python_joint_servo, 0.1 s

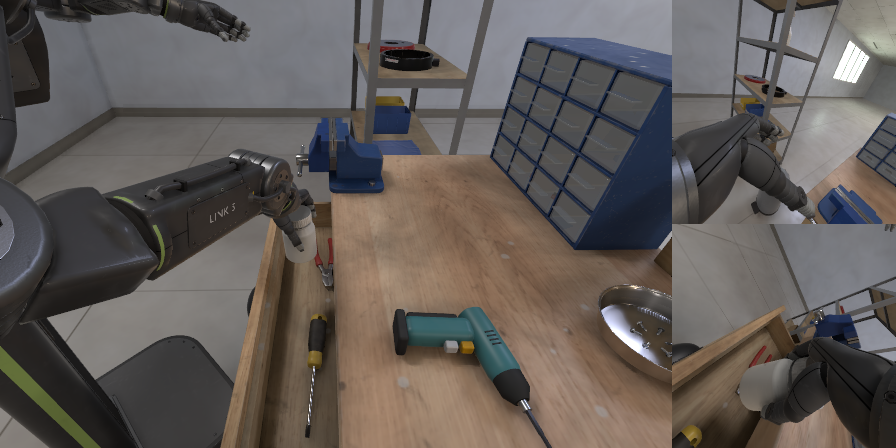R joints -44 56 12 125 52 -36 -37, 340 -334 905, 27 -22 -94, 63 78 0, 52, tips 13 7 105, 18 72 105, 4 72 105, -10 66 102, -23 68 92. L joints 72 48 -79 134 18 -70 139, 505 44 1180, 41 -73 -55, -89 -46 -4, 81, tips 13 10 103, 18 -89 104, 3 -89 105, -11 -90 102, -24 -88 86. Torso joints 840. Camera 33 -710 1286, 59 55 -59, 69 -73 1
right.servo_j([-0.768, 0.975, 0.208, 2.186, 0.902, -0.626, -0.643])
right.gripper.move(0.052)
right.move_thumb(0.013, 0.007, 0.105)
right.move_index(0.018, 0.072, 0.105)
right.move_middle(0.004, 0.072, 0.105)
right.move_ring(-0.010, 0.066, 0.102)
right.move_little(-0.023, 0.068, 0.092)
left.servo_j([1.253, 0.843, -1.375, 2.346, 0.320, -1.222, 2.432])
left.gripper.move(0.081)
left.move_thumb(0.013, 0.010, 0.103)
left.move_index(0.018, -0.089, 0.104)
left.move_middle(0.003, -0.089, 0.105)
left.move_ring(-0.011, -0.090, 0.102)
left.move_little(-0.024, -0.088, 0.086)
torso.move(0.840)

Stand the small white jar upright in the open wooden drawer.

right.servo_j([-0.735, 0.964, 0.150, 2.141, 0.890, -0.595, -0.664])
right.gripper.move(0.037)
right.move_thumb(0.014, 0.029, 0.102)
right.move_index(0.017, 0.058, 0.104)
right.move_middle(0.003, 0.065, 0.104)
right.move_ring(-0.010, 0.064, 0.102)
